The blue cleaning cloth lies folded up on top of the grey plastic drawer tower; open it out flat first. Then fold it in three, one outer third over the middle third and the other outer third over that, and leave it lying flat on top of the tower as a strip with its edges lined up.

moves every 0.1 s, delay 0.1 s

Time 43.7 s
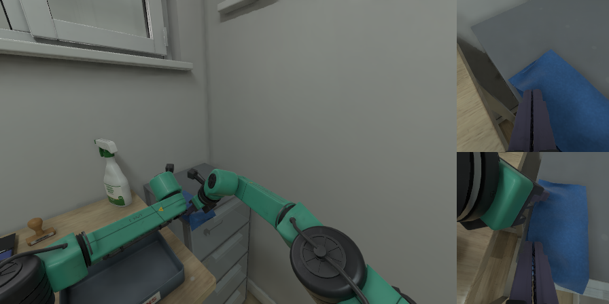C519 R463602373446574540559500580002e536559288 L445602390481569570596500526001e424567281

hold
hold
hold
hold
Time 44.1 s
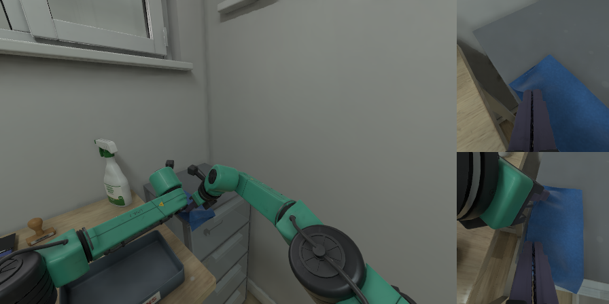C519 R463601373446574540559500580002e536559288 L445601391481569570596500526001e425567281

hold
hold
hold
hold
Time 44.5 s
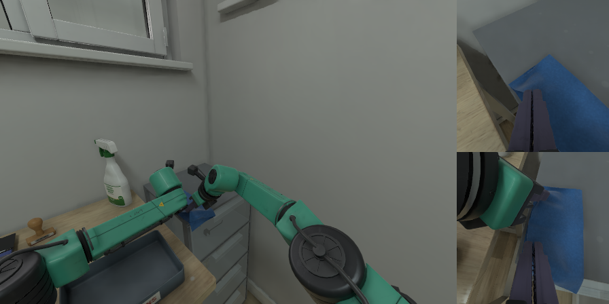C519 R463601373446574540559500580002e536559288 L445601391481569570596500526001e425567282

hold
hold
hold
hold
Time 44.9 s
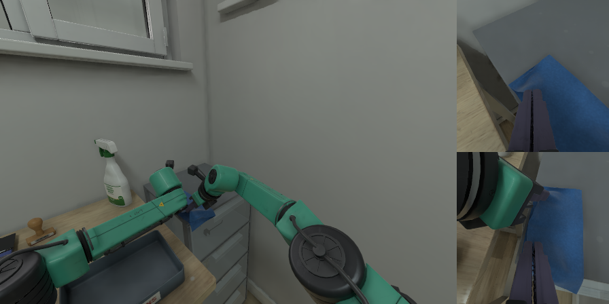C519 R463601373446574540559500580002e536559288 L445601391481569570596500526001e425567282

hold
hold
hold
hold
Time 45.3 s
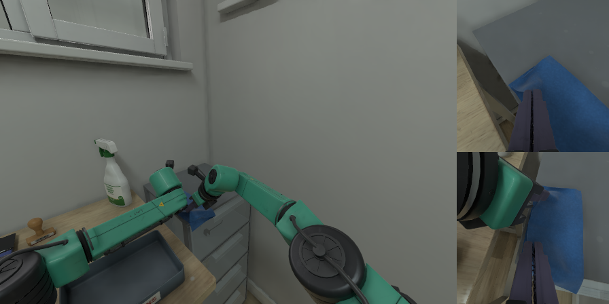C519 R463601373446574540559500580002e536559288 L445601391481569570596500526001e425567282

hold
hold
hold
hold
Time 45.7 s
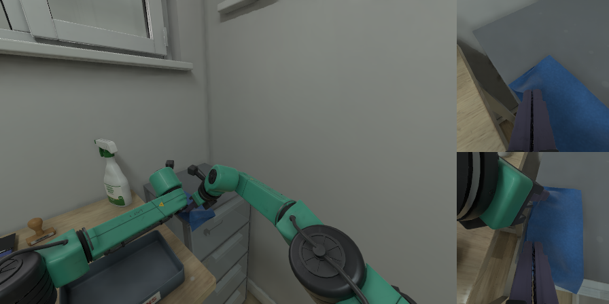C519 R463601373446574540559500580002e536559288 L445601391481569570596500526001e425567282

hold
hold
hold
hold
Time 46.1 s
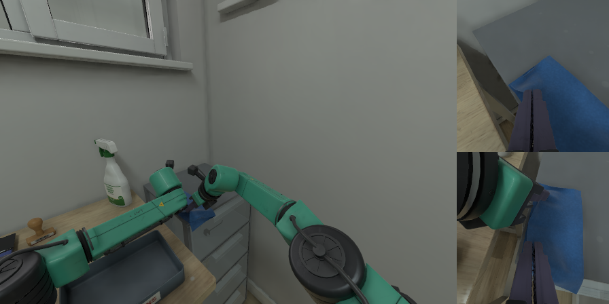C519 R463601373446574540559500580002e536559288 L445601391481569570596500526001e425567282

hold
hold
hold
hold
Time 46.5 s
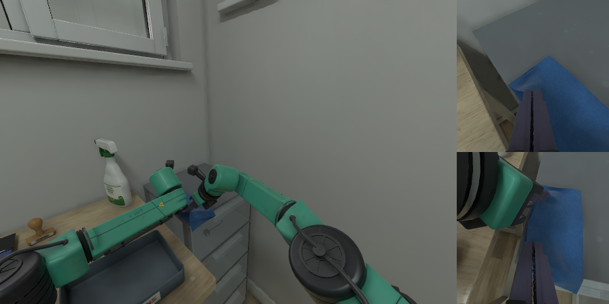C519 R463601373446574540559500580002e536559288 L445601391481569570596500526001e425567282

hold
hold
hold
hold
hold
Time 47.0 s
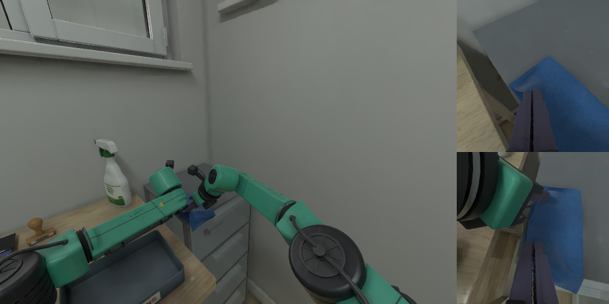C519 R463601373446574540559500580002e536559288 L445601391481569570596500526001e425567282

hold
hold
hold
hold
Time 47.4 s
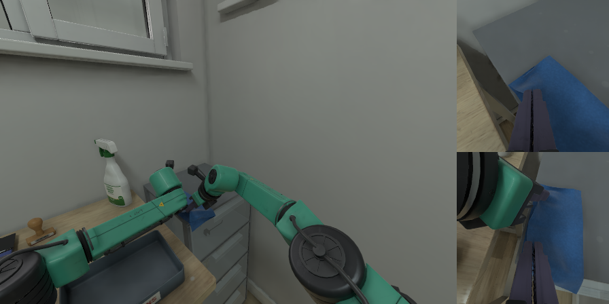C519 R463601373446574540559500580002e536559288 L445601391481569570596500526001e425567282

hold
hold
hold
hold
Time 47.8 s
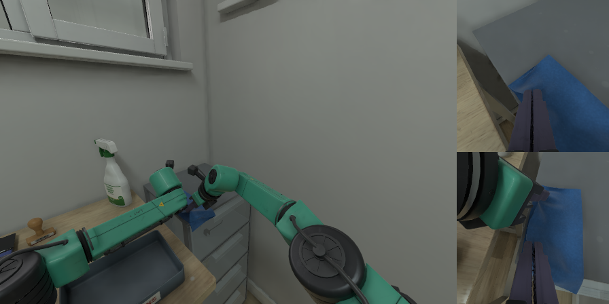C519 R463601373446574540559500580002e536559288 L445601391481569570596500526001e425567282

hold
hold
hold
hold
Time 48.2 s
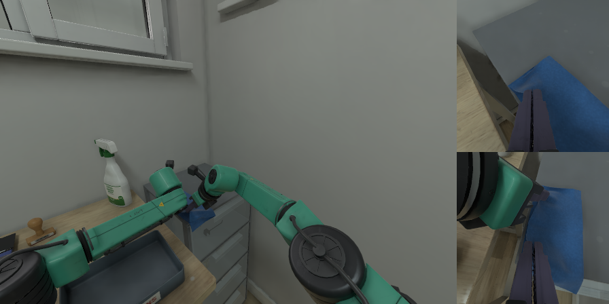C519 R463601373446574540559500580002e536559288 L445601391481569570596500526001e425567282

hold
hold
hold
hold
hold
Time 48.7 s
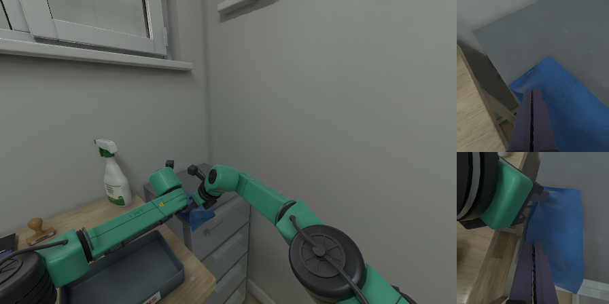C519 R463601373446574540559500580002e536559288 L445601391481569570596500526001e425567282

hold
hold
hold
hold
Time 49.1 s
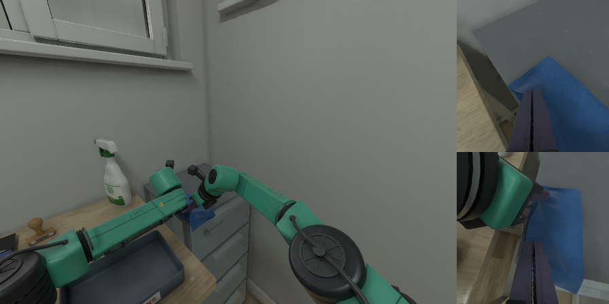C519 R463601373446574540559500580002e536559288 L445601391481569570596500526001e425567282

hold
hold
hold
hold
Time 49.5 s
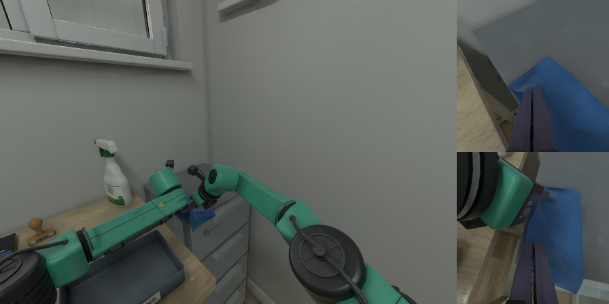C519 R463601373446574540559500580002e536559288 L445601391481569570596500526001e425567282

hold
hold
hold
hold
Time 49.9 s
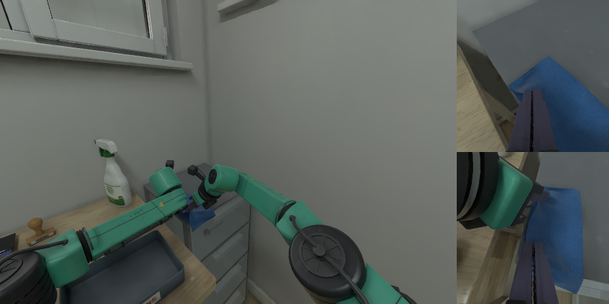C519 R463601373446574540559500580002e536559288 L445601391481569570596500526001e425567282

hold
hold
hold
hold
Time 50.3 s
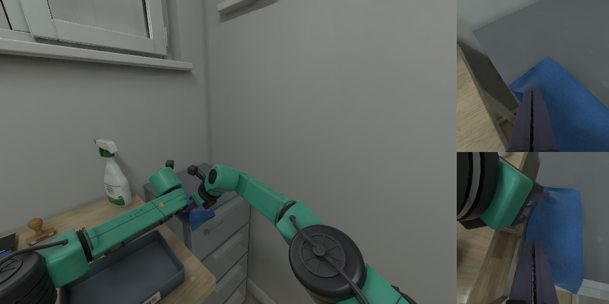C519 R463601373446574540559500580002e536559288 L445601391481569570596500526001e425567282

hold
hold
hold
hold
hold
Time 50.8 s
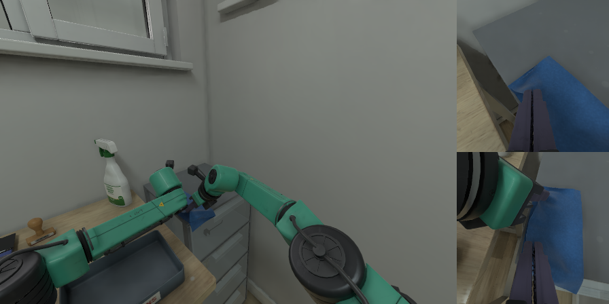C519 R463601373446574540559500580002e536559288 L445601391481569570596500526001e425567282

hold
hold
hold
hold
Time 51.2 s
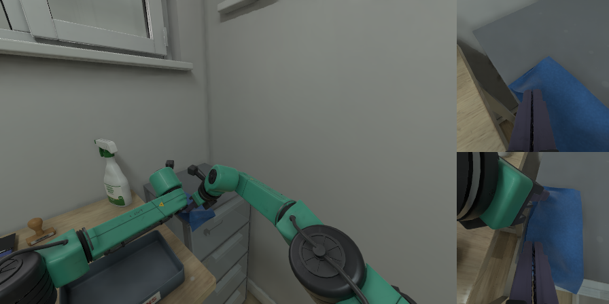C519 R463601373446574540559500580002e536559288 L445601391481569570596500526001e425567282

hold
hold
hold
hold
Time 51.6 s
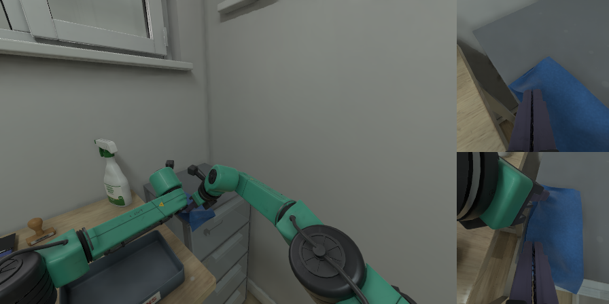C519 R463601373446574540559500580002e536559288 L445601391481569570596500526001e425567282

hold
hold
hold
hold
hold
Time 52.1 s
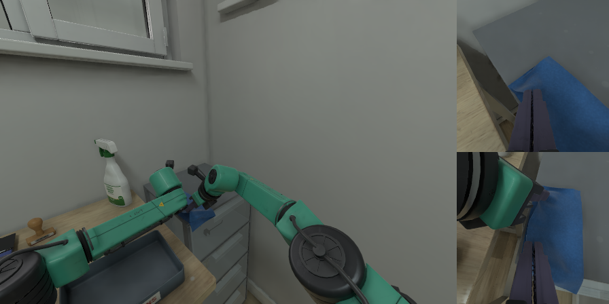C519 R463601373446574540559500580002e536559288 L445601391481569570596500526001e425567282

hold
hold
hold
hold
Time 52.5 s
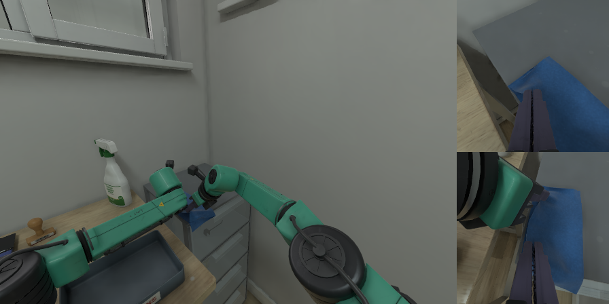C519 R463601373446574540559500580002e536559288 L445601391481569570596500526001e425567282

hold
hold
hold
hold
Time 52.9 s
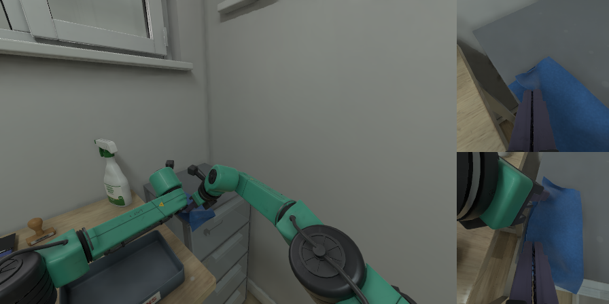C519 R463601373446574540559500580002e536559288 L445601391481569570596500526001e425567282

hold
hold
hold
hold
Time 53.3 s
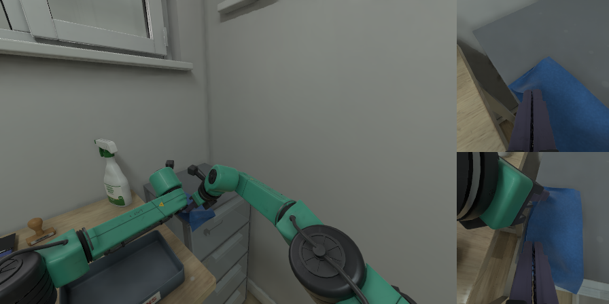C519 R463601373446574540559500580002e536559288 L445601391481569570596500526001e425567282

hold
hold
hold
hold
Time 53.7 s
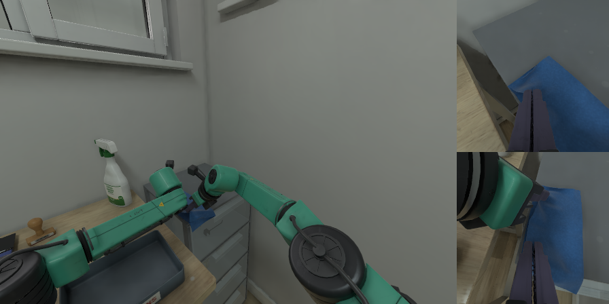C519 R463601373446574540559500580002e536559288 L445601391481569570596500526001e425567282

hold
hold
hold
hold
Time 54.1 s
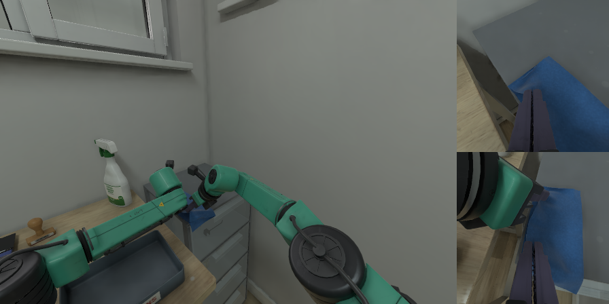C519 R463601373446574540559500580002e536559288 L445601391481569570596500526001e425567282

hold
hold
hold
hold
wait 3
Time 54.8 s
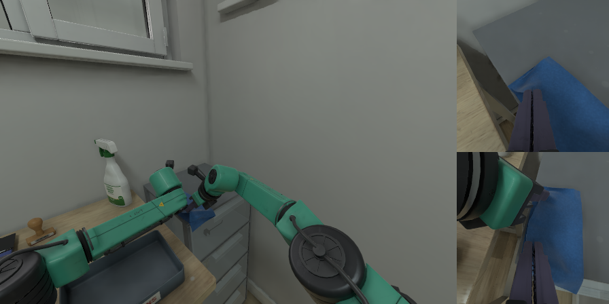C519 R463601373446574540559500580002e536559288 L445601391481569570596500526001e425567282

hold
hold
hold
hold
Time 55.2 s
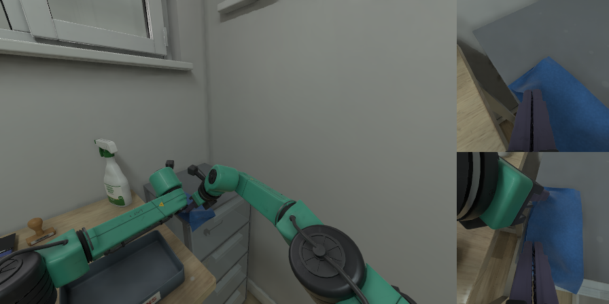C519 R463601373446574540559500580002e536559288 L445601391481569570596500526001e425567282

hold
R500495494501500502500 L498495495
R499491492502500503500 L496490492502500501500
R502486495502501503500 L500485496503503502500e494494498
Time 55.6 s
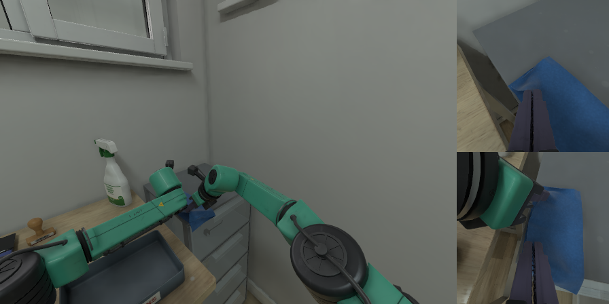C519 R463600372445573541560500580002e540556289 L444600390481569570596500527001e422566280

R506484500501501502500 L505483502503506504500e501493502
R510483507501502502500 L511482509504508505500e507495504
R515483513502503502500 L515482514505510506500e510494505
R518484516503503503500 L518482517506511507500e513496507
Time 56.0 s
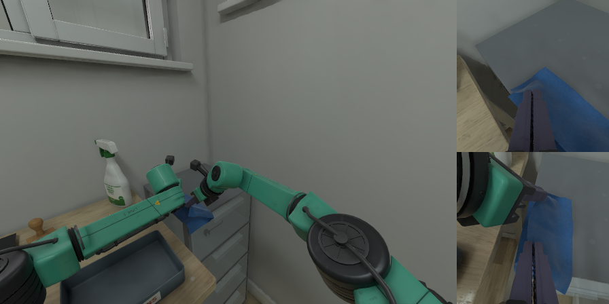C519 R466594375444570544561500579002e542555289 L447593392484564575598505517001e424563281

R521485519504504504500 L521483519507512507500
R524488521505505505500 L523487520508514507500
R526491523505505506500 L524491520509515508500
R526498524506506507500 L525497520510514509500
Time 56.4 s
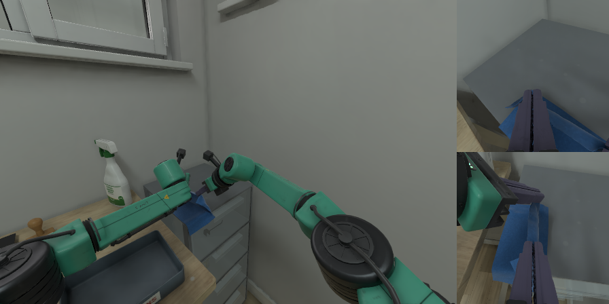C519 R475588384443564551566500575002e544557289 L455587401492555583599515499001e430563284

R525506524506506506500 L525502519511514508500
R524511523506506506500 L522505518512513508500
R521515520507506506500 L519507516511511508500
R518518517507506505500 L517509512510510508500
